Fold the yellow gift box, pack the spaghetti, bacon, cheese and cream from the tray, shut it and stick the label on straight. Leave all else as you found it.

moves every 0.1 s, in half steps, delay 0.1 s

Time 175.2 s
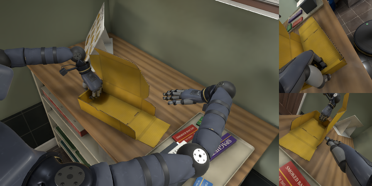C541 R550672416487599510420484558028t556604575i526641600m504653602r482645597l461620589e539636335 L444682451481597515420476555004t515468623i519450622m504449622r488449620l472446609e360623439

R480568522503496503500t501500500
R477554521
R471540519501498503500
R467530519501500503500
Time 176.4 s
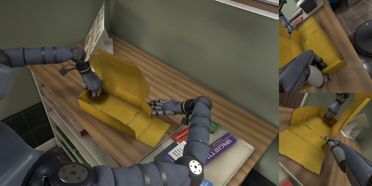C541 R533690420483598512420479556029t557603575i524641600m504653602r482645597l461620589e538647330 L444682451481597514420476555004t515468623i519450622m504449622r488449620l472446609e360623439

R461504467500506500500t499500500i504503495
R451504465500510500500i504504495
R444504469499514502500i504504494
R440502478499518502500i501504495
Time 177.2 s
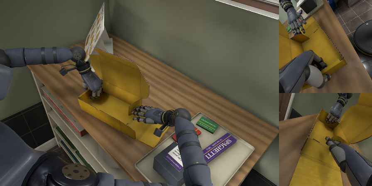C541 R512690410486598515433479571029t555604574i527642599m504653602r482645597l461621588e542647309 L444682451481597515420476555004t515468623i519450622m504449622r488449620l472446609e360623439

R455498521498512499500
R470498511498508499500
R494494493498502499500m499500500r500501499
R519488475496496499500
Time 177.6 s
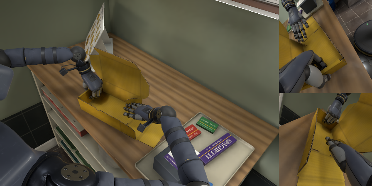C541 R502689413488598515440481578029t555604574i526642599m505654602r482644598l461621588e542647312 L444682451481597514420476555004t515468623i519450622m504449622r488449620l472446609e360624439

R540484460495490496500
R548480450495484496500
R546478445493482495500
R539480445493482495500
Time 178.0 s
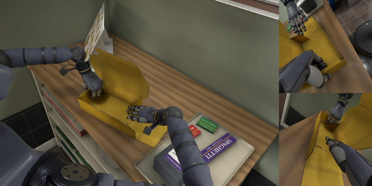C541 R509685404490599513435484574029t555604574i526642599m504654602r482645597l461621588e543643305 L444682451481597514420476555004t515468623i519450622m504449622r488449620l472446609e360624439

R524478447493482495500
R508478447493482497500
R500476446495482496500
R495474444495484496500
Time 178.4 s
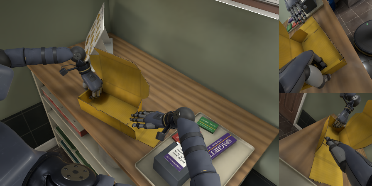C541 R514680391492599507425489565029t555604574i526642599m504654602r482645597l461621588e543638297 L444682451481597514420476555004t515468623i519449622m504449622r488449620l472446609e360624439

R489480446493486495500l499502497
R485488453495488496500
R476504458494492498500
R470518462494496498500
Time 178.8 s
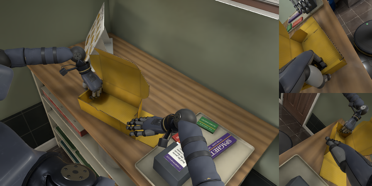C541 R512675378496600504418494556029t555604574i526642599m504654602r482645597l460621588e543633288 L444682451481597514420476555004t515468623i519450622m504449622r488449620l472446609e360624439

R467532469497496497500l500502497
R465540475i500502498
R469540481498498499500i501502497
R479534487498498499500
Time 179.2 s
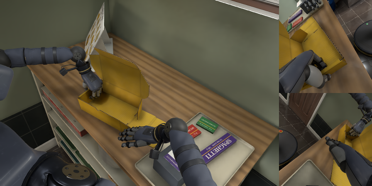C541 R504681370498600502416497554029t555604574i526642599m504654602r482645597l461621588e541630282 L444682451481597514420476555004t515468623i519450622m504449622r488449620l472446609e360624439

R494524504498496499500
R509514521i500499500
R520508536499498502500i500499501
R526506547501498503500e508518540
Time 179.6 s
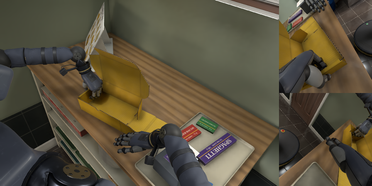C541 R502686370499600501415498552030t555604574i527644596m504654602r482645597l461621588e542632283 L444682451481597514420476555004t515468623i519450622m504449622r488449620l472446609e360624439

R530506555501496503500
R531506558
R527508562501496503500
R523508567501492503500l498502496
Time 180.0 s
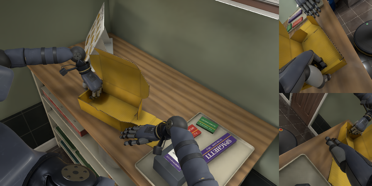C541 R508687380497600502414496550030t555604574i527643597m504654602r482645597l462621588e543637293 L444682451481597515420476555004t515468623i519449622m504449622r488449620l472446609e360624439

R517504569501490503500l497503495
R509504568503492503500r498500500l499502496
R492504562501492503500
R478502556501490503500
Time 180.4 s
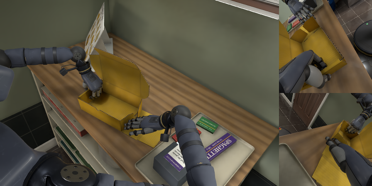C541 R511688394494600503411493544029t555604574i527643597m506652603r483645597l460621587e543643307 L444682451481597515420476555004t515468623i519450622m504449622r488449620l472446609e360624439

R464502552501490503500
R458502550501490503500m499502498
R462500545501490503500i500502498
R479500537
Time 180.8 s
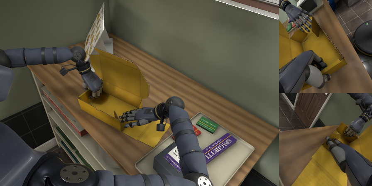C541 R505688404491600504408490537029t555604574i526642599m504654602r482645597l460621588e541647320 L444682451481597514420476555004t515468623i519450622m504449622r488449620l472446609e360624439

R506500522499498502500i501502498m500499500e497494518
R532500511499500502500
R560498501501504503500
R577496492502506501500
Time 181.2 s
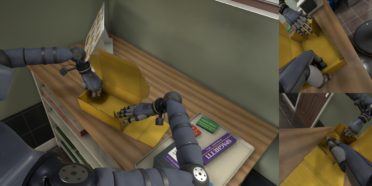C541 R505687409489599504407489535030t555604574i526644596m504653602r482645597l460621588e540647325 L444682451481597514420476555004t515468623i519449622m504449622r488449620l472446609e360624439

R587494488500506500500
R590496485499508502500
R588498479499508502500i500499501
R583502475498506499500e506484479
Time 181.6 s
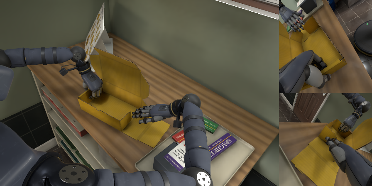C541 R522685406488599505409487539030t555604574i527644596m504653601r482645597l461621587e541645321 L444682451481597514420476555004t515468623i519449622m504449622r488449620l472446609e360624439

R574504476498506499500l499502497
R570504476498506499500
R570510476498506499500
R574514476500506500500
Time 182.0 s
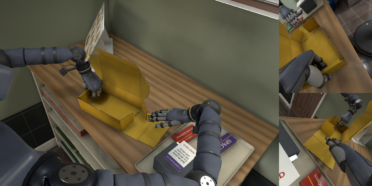C541 R539685400488599506411487543029t555604574i527643597m504653601r482645597l460621588e542643317 L444682451481597514420476555004t515468623i519449622m504449622r488449620l472446609e360624439

R572514477500506500500
R565514479498504499500
R552512484498504499500
R537510489
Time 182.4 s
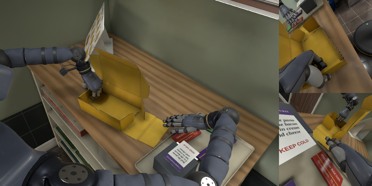C541 R554687393488599506413487547029t555604574i527643597m504653601r482645597l460621588e542642317 L444682451481597515420476555004t515468623i519449622m504449622r488449620l472446609e360624439

R521506496
hold
hold
hold
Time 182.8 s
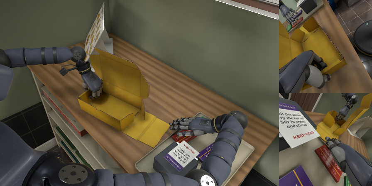C541 R559688391489599506413487548029t555604574i527643597m504653601r482645597l460621588e542642318 L444682451481597514420476555004t515468623i519449622m504449622r488449620l472446609e360624439

hold
hold
R501504507
R503506510
hold
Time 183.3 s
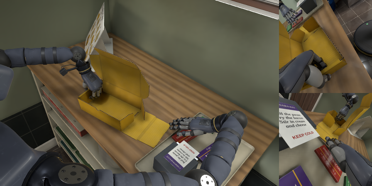C541 R559689392489599506413487548029t555604574i527643597m504653601r482645597l460621588e542642318 L444682451481597514420476555004t515468623i519449622m504449622r488449620l472446609e360624439

hold
R500502504
R491502516500502500500
R481504531500504500500
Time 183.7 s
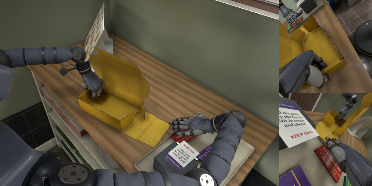C541 R559689392489599506413487548029t555604574i527643597m504653601r482645597l460621587e542642319 L444682451481597514420476555004t515468623i519450622m504449622r488449620l472446609e360624439

R469504546499504502500e496500511
R459504553501506503500
R452504556501506503500
R448504554501506503500
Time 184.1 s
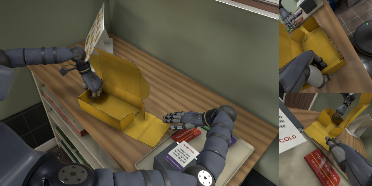C541 R551689402488599507415486552029t555604574i527643597m504653601r482645597l460621587e541643321 L444682451481597514420476555004t515468623i519449622m504449622r488449620l472446609e360624439

R446502547501506503500
R447502541501506503500
R449502531503506503500
R446504521503506503500
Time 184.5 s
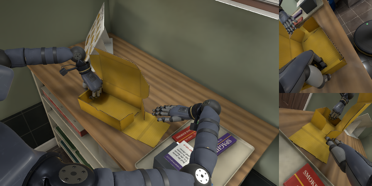C541 R539689411487599509418484555029t555604574i527643597m504653601r482645597l460622587e540645324 L444682451481597514420476555004t515468623i519449622m504449622r488449620l472446609e360624439

R444504512501506503500e503502482
R441504507501506503500l500500499e505498478
R436504498501510503500
R432504492500514500500
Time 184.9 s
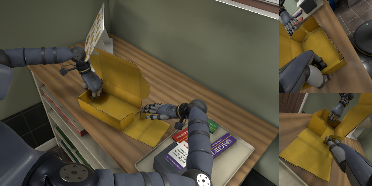C541 R526689412486598511421482559029t555604574i527643597m504653601r482645597l460621588e541646320 L444683451481597514420476555004t515468623i519449622m504449622r488449620l472446609e360623439

R435502502500518500500m501499502l500500499
R438502514499518502500l500503496
R442502520499516502500
R447504520500514500500m500501499
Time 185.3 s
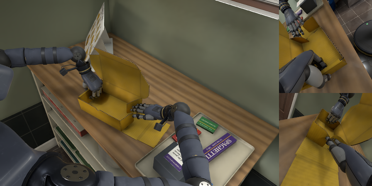C541 R512689413487598512430482569029t555604574i527643597m505652603r482644598l461619590e541647314 L444683451481597514420476555004t515468623i519450622m504449622r488449620l472446609e360624439

R459504516500512500500l499503496
R474502511500508500500t501500500
R499502497
R523502486500498500500t499501500r499501498
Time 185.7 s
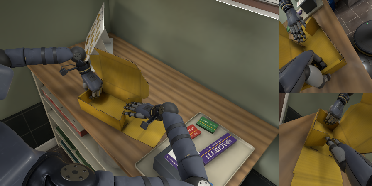C541 R504689415489598513435482574029t556604575i527643597m504653603r483644598l461620588e541647315 L444683451481597514420476555004t515468623i519449622m504449622r488449620l472446609e360624439

R547498474498494499500t499500500
R564496465498492499500t500500499
R571498464498490499500t498501500e506482468
R572500466496490499500t499501500r500500501e505482476
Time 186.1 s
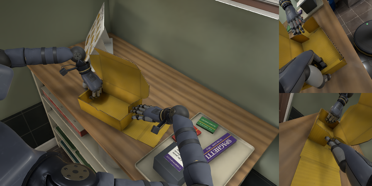C541 R515688407489599513432483571030t557603574i527643597m504653603r482645596l461620588e542645309 L444683451481597514420476555004t515468623i519449622m504449622r488449620l472446609e360624439

R572502471496490499500t501500500
R571504475498488499500t498501500
R576508477498486499500t499500500
R581506476496484499500t499500500
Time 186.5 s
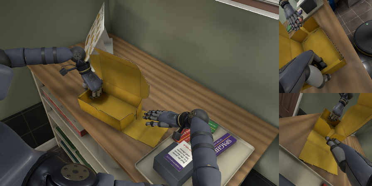C541 R530688400488599511426484565029t555604574i527643597m504653603r482645597l461621588e543643305 L444683451481597514420476555004t515468623i519449622m504449622r488449620l472446609e360623439

R582506479496484499500t502499500
R580506483497484497500t501500500
R576504488497484497500
R571504490496486499500
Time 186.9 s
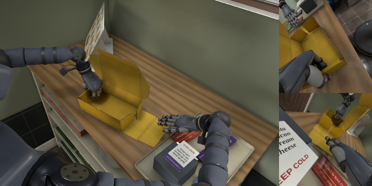C541 R548689395489599508418486555029t556604574i527643597m504653603r482645597l461621588e543643309 L444683451481597515420476555004t515468623i519449622m504449622r488449620l472446609e360623439

R559506492496488499500t501500500 L495526502497500501500
R545506495499490497500 L494526504496500499500
R524506499t499500500 L491526505493500495500
Rt497501500 L489524506492500493500
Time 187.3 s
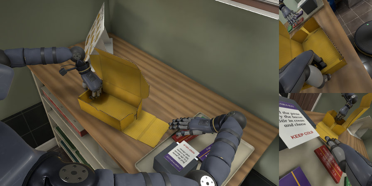C541 R559689392488599507413486548029t557604574i527643597m504653603r482645597l461621588e542643318 L444682451483598513419479555004t515468623i519449623m504448622r488449620l472446609e360624439

L489524506492500493500
R500502504498500499500t499500500 L488524508492500493500
L485522509492500493500
L485522509491500494500
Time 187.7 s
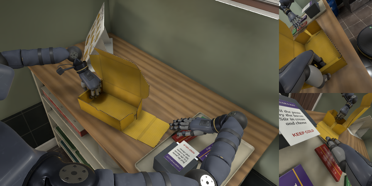C541 R560690392489599507413487548029t554604574i527643597m504653603r482645597l461621588e542643319 L443682452491599509418487556003t515466622i519448623m504447622r488447621l472446609e356626439

L488522508493500495500
R499500504 L488522508495498496500
hold
hold
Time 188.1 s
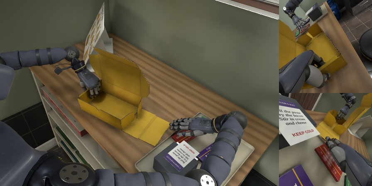C541 R560689392489599506413487548029t555604574i527643597m504653603r482645597l460621588e542643319 L442682452496600505418493556003t515465622i518446624m504447623r488447621l472446609e354628438

hold
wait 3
R499500502
R497500501e504492495
hold
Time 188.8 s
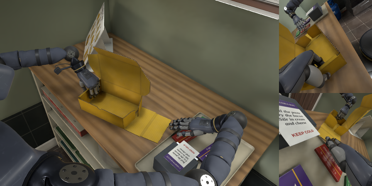C541 R559689392489599506413487548029t555604574i527643597m504653603r482645597l460621588e542643318 L442682452496600505417494556003t515465622i518446624m504446623r488447621l472446609e353628438

hold
hold
L493522506496500500500
L491520505495500496500
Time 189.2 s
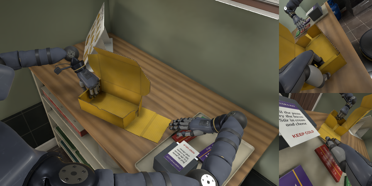C541 R559689392489599506413487548029t555604574i527643597m504653603r482645597l460621588e542642318 L442682452496600505417494556003t515465622i518446624m504446623r488447621l472446609e353629438

L491520505492498493500
L491520507491498490500
L489518506490498487500
L489518506489498485500e477522493
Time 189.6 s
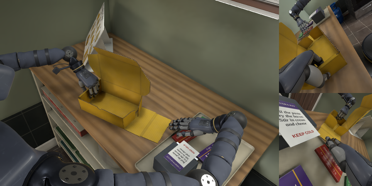C541 R559689392489599506413487548029t555604574i527643597m504653603r482645597l460621587e542642318 L442682452502600500417502556003t515464622i518446624m504446623r488447621l472446609e351631438

L489518506487496484500e477522493
Rl500500499 L489516506487496484500t504473487i501518491m501508496r500505498l501502499e477524493
L489516506487496484500e481528493
L491516505487496484500e484528491
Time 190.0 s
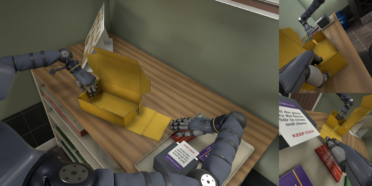C541 R559689392489599506413487548029t555604574i527643597m504653603r482645597l460621588e542642318 L441682453515599492417517554003t516463621i521445625m504445624r488446621l472445609e346635437

Rl500500499 L493514501487498484500e486524492
Rl499503496 L494514500488498487500i492520490r501505498
L494514498491498490500
Rl499504495 L496512499493500491500
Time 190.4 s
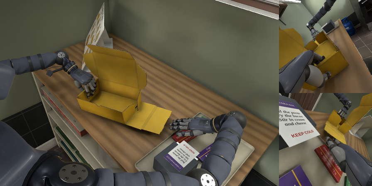C541 R559689392489599506413487548029t555604574i527643597m504653603r482645597l461619590e542642318 L440682454527595485419531550003t518463622i526445625m504446624r487446621l473445609e343639435

hold
hold
hold
R493508512 Lt502473488m500509496r501506497l502503499
